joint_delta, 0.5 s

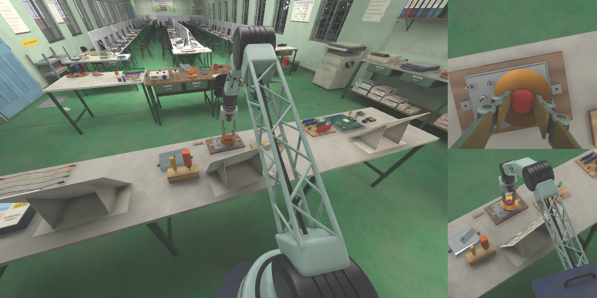R joints 8 57 78 0 46 10, 954 -126 78, -1 0 -100, -32 -95 0, 49. Torso joints 155. Camera 60 186 810, 70 -22 -68, -29 -96 0

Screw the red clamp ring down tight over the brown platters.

R500500501497495971491
